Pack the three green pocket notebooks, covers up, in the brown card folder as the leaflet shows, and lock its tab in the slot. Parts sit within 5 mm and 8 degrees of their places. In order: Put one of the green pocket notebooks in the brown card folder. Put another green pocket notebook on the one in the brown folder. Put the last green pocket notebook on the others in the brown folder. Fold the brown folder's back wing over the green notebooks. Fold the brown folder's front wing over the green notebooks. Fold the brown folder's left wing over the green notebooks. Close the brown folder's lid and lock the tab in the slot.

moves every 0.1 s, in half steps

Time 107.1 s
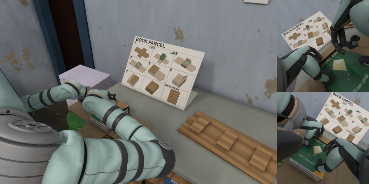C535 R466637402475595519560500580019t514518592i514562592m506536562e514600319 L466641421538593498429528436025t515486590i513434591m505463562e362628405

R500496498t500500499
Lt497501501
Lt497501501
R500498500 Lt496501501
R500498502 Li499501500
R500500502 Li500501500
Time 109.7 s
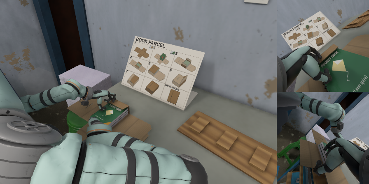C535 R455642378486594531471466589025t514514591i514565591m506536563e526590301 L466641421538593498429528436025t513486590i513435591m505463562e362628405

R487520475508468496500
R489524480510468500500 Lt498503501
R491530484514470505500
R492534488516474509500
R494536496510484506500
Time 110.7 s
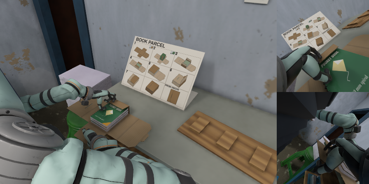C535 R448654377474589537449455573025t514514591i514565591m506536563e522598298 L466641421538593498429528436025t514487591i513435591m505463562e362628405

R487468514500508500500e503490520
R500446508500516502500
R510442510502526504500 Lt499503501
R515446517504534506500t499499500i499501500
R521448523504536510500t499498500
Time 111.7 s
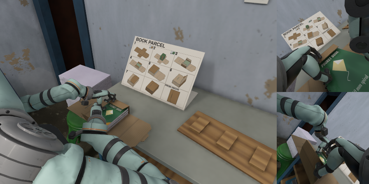C535 R458630391485584552503447585034t513507592i513570593m506536563e517605295 L466641421538593498429528436025t514487590i513435591m505463562e362628405

R539468538503534516500t501490507i499507508 Lt500503500
R541474536503534516500t499494505i500502502e478524507 Li499500501
R539482534503532516500t499491507i501506507e480522509
R535490529499528518500t498495505i500504504 Lt501503501
R533500525495526520500t498496506i500508507
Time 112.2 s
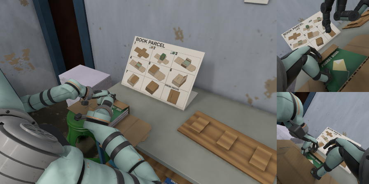C535 R469625400487581557536450579050t513495600i513579601m506536563e512611298 L466641421538593498429528436025t515487590i513434592m505463562e362628405

R531508523493522522500t499500504 Lt502504500
R527516519489520524500t500501503i500505503
R523520515483518525500t501500502i501506500 Lt503504500
R518522509481514527500t501501501e500498512 Lt502504500i500500499
R514524505481510529500t499500500 Lt502504500
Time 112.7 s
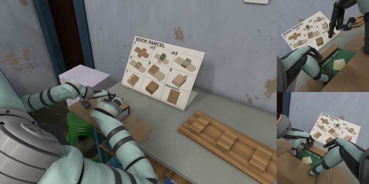C535 R474630404476584549557471577057t514493604i513587604m506536563e509613301 L466641421538593498428528436025t516487590i513434592m505463562e362628405

R512528502479508529500 Lt502504500
R508532502481504529500
R502522500487502518500 Li500501500
R500508498494498506500t497499499
R498500500496496504500
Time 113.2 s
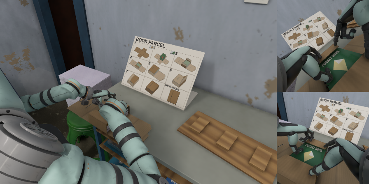C535 R475636404460584537563495578057t514493604i513589604m506536563e510612302 L466641421538593498428528436026t517487590i513435591m505463562e362627405

R500500500494494504500t497498499
R500500500496496502500
Rt497500500 Li500500501
hold
Rt497501500
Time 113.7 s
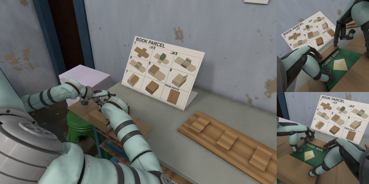C535 R475636404458584534561499579058t514492603i513589604m506536563e511610304 L466641421538593498428528436026t517487590i513435591m505463562e362628405

Rt497502500
hold
L500498502500502500500t501503499
Rt497502500 L488466512500510502500
L471436523502518502500t500501499
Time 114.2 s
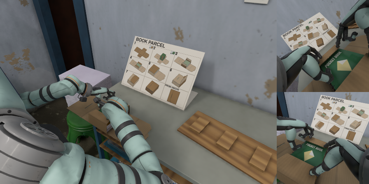C535 R476636404458584534561499579057t514493603i514589604m506536563e511610304 L464636423536593496425527440028t518489590i513434592m505463562e361626408

Ri499500500 L453440524506526502500t497499500
L437462520510528502500t497498500
Ri499500500 L425488515512530502500t497498500
L420508511514532503500t498499500
L416518509516532503500
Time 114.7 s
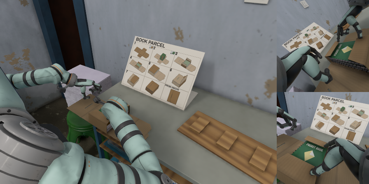C535 R475636404458584534561498579056t513494603i513590604m506536563e511610303 L445632428533594497411530466026t514487590i513435592m505463562e339608421

Ri499499500 L416520511516530503500
L416522509516530503500
L418524507514530501500
Rt499501500 L420532505510530494500
L422542503506528488500
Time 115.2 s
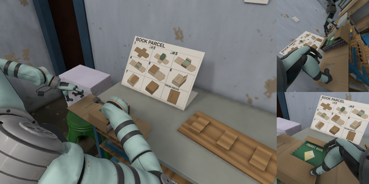C535 R475636404458584534561498579056t513495603i513589603m506536563e511610303 L422640431535594499406535497026t514487590i513435592m505463562e321578425

Re498502498 L422548507505522482500e530386553
Rt499500500 L428544509501518482500e525444529
L458522498498512490500e514484513
R498498498500500500500t499500500i500499500 L490504494498504496500
hold
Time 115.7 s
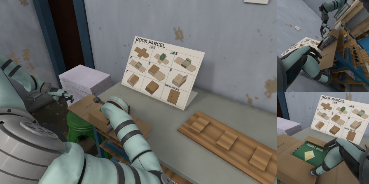C535 R475636404458584534561499579056t512495603i513589603m506536563e511610304 L410647432544590496411544507026t514487590i513435592m505463562e325562432

hold
Rt500501500i500498500
Rt500500499i500497501
Rt501500500i500495502 L500496494
Ri500494502 L500494492
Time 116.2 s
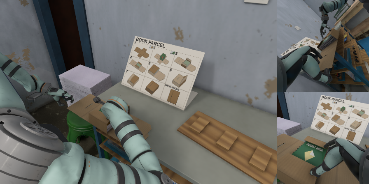C535 R475636404458584534561499579055t513494603i513587604m506536563e511610304 L411647432544590496411544507026t514487590i513435592m505463562e325562432

Ri500493502
hold
Ri500495501
hold
hold
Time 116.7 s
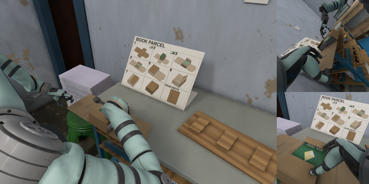C535 R475636404458584534561499579052t514494603i513581606m506536563e511610304 L411647431544590496411544507026t514487590i513435592m505463562e325562432

hold
Rt499501500
hold
Ri500497501 L500498498
L500518496500504498500
L502540494500508494500
Rt500500499 L510534494500506494500
Ri500499500 L520514493
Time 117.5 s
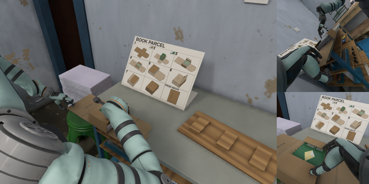C535 R475636404458584534561499579051t514494603i513580606m506536563e511610304 L412653431547588494413547510026t514487590i513435592m505463562e326569432

Rt502500500 L528500489
Rt503500500i500501499 L533494485
L524476489500506498500
Rt503501500i500502499 L512452494500514496500
R500498498i500501500 L512426494498520494500
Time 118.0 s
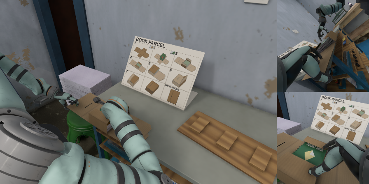C535 R475636404458584534561499579052t517494603i513581605m506536563e511610304 L418649429548587492414549515026t514487590i513435592m505463562e329569434

Rt501501501 L520410489496524490500
Ri500499501 L531406481496524488500
Ri500498500 L539406474496524488500
Rt498501500i499498500 L547412468495522486500t499499500
L556420462495522486500
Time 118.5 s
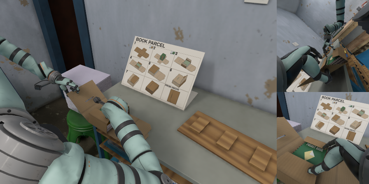C535 R475636404458584534561499579052t519494603i514581606m506536563e511610304 L426627424553582480423557530026t514487590i513435592m505463562e333555438

Rt499500499 L564434456494520488500
Rt499500500i499499500 L570446453494516490500
Ri499498500 L576458449496514492500
L580468447496514494500
L582484445496510494500
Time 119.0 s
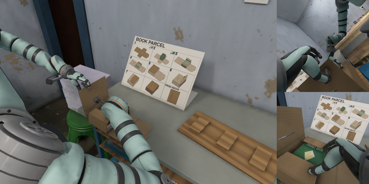C535 R475636404458584534561499579052t519494603i513580605m506536563e511610304 L447611410555576466435565539025t513487591i513435592m505463562e345562445

Rt499501500i500498501 L582500443498508496500
L578522447500506496500
Rt499500500 L570544457500504498500
Ri500498500 L535560481
R502498496 L494568510t500501500i500498499
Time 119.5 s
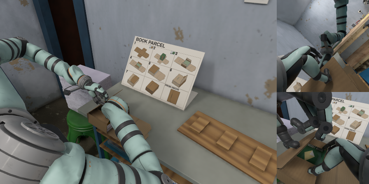C535 R475636404458584534561499579051t519494603i513579606m506536563e511611304 L466620398555574461439567542025t513486590i513435592m505463562e364578448

R525492479498500500500i500499500e523480479 L473550523500488500500t499507503i499493502
R554486456496498498500t498505502i500495501e542462454 L471524525496474502500t500505502i500498500
R554486452500490494500t497500501i499500500 L479508521494468506500t500509503i500495503
R538488459505484486500t495501501i499503500 L485502519492466508500t499509504
R521490465509480482500i500507499 L489500518490464510500t499514508i500491508
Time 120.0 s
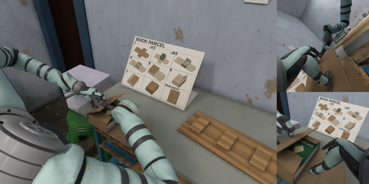C535 R486634395461586532555495583049t516495604i513577606m506536563e519603293 L460627405560575470429566525035t513494593i513429594m505463562e352586442

R513494468511476480500t497502500i500504499 L493500518488464512500i500498503
R509496470511476478500t499505500i500500499 L495502516488466512500t499510505i500495506
R507498468511476478500t500509501i500495501m500500499 L497504516488466512500t500507503i500499503
R505500468511476478500t500503498i500499498m499500500 L497504514486466511500t500504504i500497506
R507502470511476476500t500503494i500497494 L500506512481468513500t500501503i500497504
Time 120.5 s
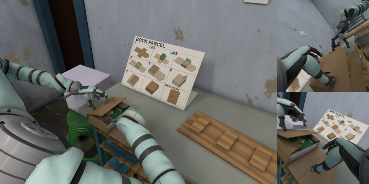C535 R489634387472590533533477592043t513502605i513578606m505536562e522598282 L459628410558579480419558492049t512504603i513422602m505463562e344596433

R507506470511476476500 L500506512481468513500
R507510468509476478500t500503492i500497492 L499508514481470513500t501501500
R507512468509476478500t500504493i500497494m501500500 L500508512479470513500t501501499
R507514468511476478500t500505493i500495492 L498508512479470513500
R507516468513474482500t500505495i500496494 L498510512479470513500
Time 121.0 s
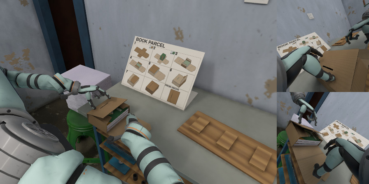C535 R491637379484592537504463593035t513506594i513572595m505536562e524592273 L458630415552583480419542459047t514501605i513419605m505463562e343605427

R507518468513472484500t500505496i500496496 L498510510479470513500t499503499
R505524468510472488500t500505498i500495499 L496510508479470513500t498504499
R503530470510470490500t500504499 L498510508477472513500
R503532472512468492500t500506500i500495500 L498512508475474515500t498505499
R501534474512470494500t500502500i500499500 L496512506475476515500t498506499
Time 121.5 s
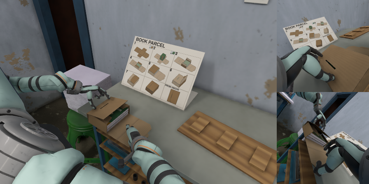C535 R493645371483589543474454585025t513513590i513566592m506536562e526585270 L457633418546585474429519432046t514500604i513419605m505463562e347611422

R499522482508480496500t500503500i501496499m500500499 L496512504477476515500
R498506490502492498500t500501500i500497500m499500500 L496512504477476513500t498506499
Ri501497499 L500512498484482509500
Rt500498500i500499500 L504512492
Rt500499500i500499500 L506508490t498503499
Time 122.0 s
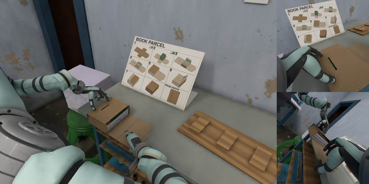C535 R493648368481588544466452581021t513516591i514562591m505536562e527583271 L457636418543584468440500420052t513505603i513418605m505463562e351615421

Rt500504499i500495499m501500498 Lt499500500
Rt500501500i500500501m501500500 L502506496t499499500i500502500
Lt499498501
R498496502m500500501 Lt499497501
R477482525504490502500i500502500 Lt498496500i499503500
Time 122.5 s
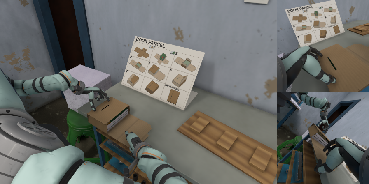C535 R492648368481588544466452581020t513516590i514561592m506536562e527583271 L457636418543585468440500420053t513506603i513418604m505463562e352615420

R448466554508478504500 Lt498495500
R431464571508474504500
R427468575508476504500 Lt498495501i499504501
R427474575508478504500 Lt498495501i499505501
R429480571506480504500 Lt497494501
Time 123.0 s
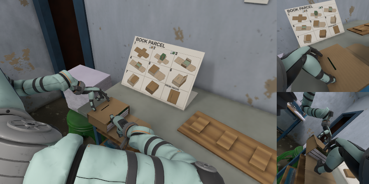C535 R477641385469584545453445569021t513516590i514562592m505536562e529583295 L457636418543585468440500420052t513505603i513418604m505463562e352615421

R452488546504488504500
R481494517 Lt497493500
Lt497492500i499505500
Li499505501
Lt497493500i499506501
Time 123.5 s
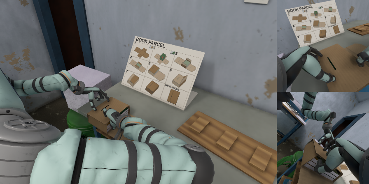C535 R468639393464582545449443564021t513516590i514562592m505536562e528584303 L457636417543584468440500420049t514502604i513418604m505463562e352615420

hold
R498498502 Lt496496500
R490498506
R486498507 Lt495497500
R490498508
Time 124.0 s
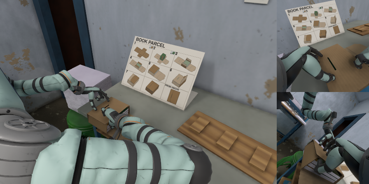C535 R466639395464582545449443564021t513516590i514562592m505536562e527585304 L457636418543584468440500420047t514501604i513419605m505463562e352615420

R492498504 Lt495497500
R490496494
R490496488t501501500 Lt494497500
R490496488t501501500 Lt494498500
R490498490
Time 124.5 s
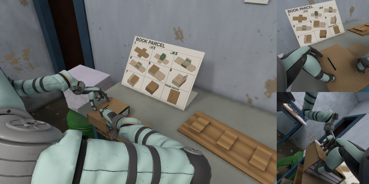C535 R464639393464582545449443564021t513516591i514562592m505536562e527586303 L457636418543584468440500420047t514501604i513420605m505463562e352615420

R494498494 Lt495498500
Rt502502500 Lt495498500
hold
Lt496499500
hold
R496498496t503502499
hold
R502496500 Lt497499500i500503501
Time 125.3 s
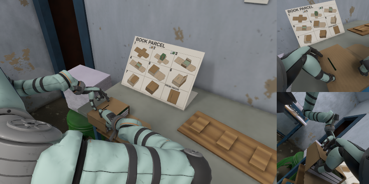C535 R464639392464582545449443564020t513517590i514562592m505536562e527587302 L457636418543584468440500420047t514502604i513420605m505463562e352615420

R510496500
R518496495 Lt496500500i499503500
R533500479500504498500 Lt496500500
R554504454496512496500t499499501
R571510437492520496500 Li499502500
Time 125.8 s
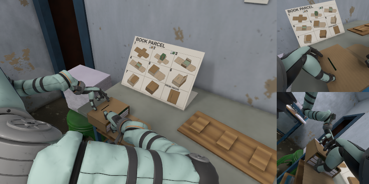C535 R472639387467583545451444567019t515518590i514562592m505536562e529584295 L457636418543584468440500420048t514502604i513420605m505463562e352615420

R575516429492522496500t498499501
R573524431492522496500t499499500 Lt496500500
R571534435492522496500 Lt496501500
R558536446494518496500
R529520471496510498500
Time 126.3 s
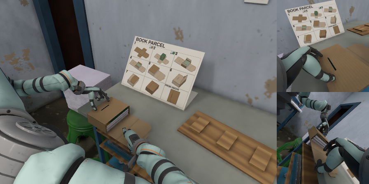C535 R491647369480587545464451579020t514517591i514562592m505536562e528583272 L457636418543584468440500420047t514501604i513420604m505463562e352615420

R506504492 Lt496502499
hold
Li499502500
Li499501501
Lt496501500
hold
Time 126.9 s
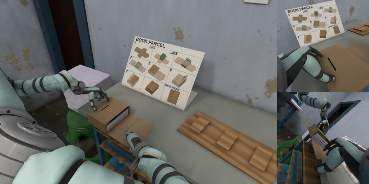C535 R492648368480587544465452580020t514516591i514562592m505536562e527583271 L457636418543585468440500420048t514502603i513420605m505463562e352615420

R498496500 Li499501500
hold
R498498500
Li499500500
R498500500
R496516500502500500500 Lt497501500
R492534500504502502500
